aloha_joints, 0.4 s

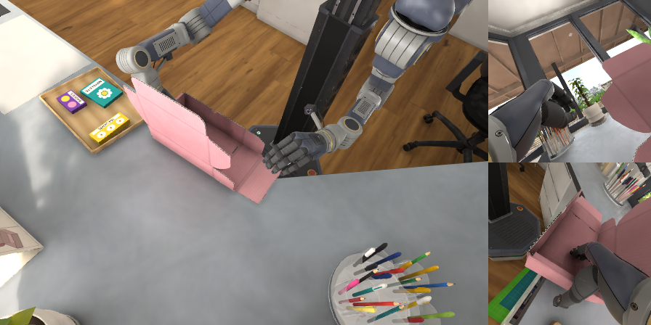R joints 49 43 -60 77 68 -99 -82, 448 -219 773, -1 -10 -99, -14 98 -10, 96, tips 16 -8 123, 21 106 124, 4 106 125, -13 107 121, -28 104 102. L joints -2 -23 7 123 97 -21 -87, 454 146 964, 84 -30 -45, -44 9 -89, 3, tips 15 -38 124, 21 -56 125, 4 -56 126, -12 -57 121, -28 -59 109. Torso joints 531. Base. Camera 807 282 1554, -45 -26 -86, -65 75 11
[-0.033, -0.408, 0.122, 2.145, 1.687, -0.365, -1.513, 0.04, 0.015, -0.038, 0.124, 0.021, -0.056, 0.125, 0.004, -0.056, 0.126, -0.012, -0.057, 0.121, -0.028, -0.059, 0.109, 0.854, 0.748, -1.052, 1.345, 1.194, -1.719, -1.437, 1.00, 0.016, -0.008, 0.123, 0.021, 0.106, 0.124, 0.004, 0.106, 0.125, -0.013, 0.107, 0.121, -0.028, 0.104, 0.102, 0.531, 0.000, 0.000, 0.000]

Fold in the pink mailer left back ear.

[0.282, -0.298, -0.010, 2.066, 1.435, -0.697, -1.347, 0.04, 0.015, -0.037, 0.125, 0.021, -0.056, 0.125, 0.004, -0.056, 0.126, -0.012, -0.056, 0.121, -0.028, -0.060, 0.109, 0.840, 0.748, -1.074, 1.337, 1.156, -1.708, -1.418, 1.00, 0.016, -0.008, 0.123, 0.021, 0.106, 0.124, 0.002, 0.110, 0.126, -0.013, 0.107, 0.121, -0.028, 0.104, 0.102, 0.530, 0.000, 0.000, 0.000]
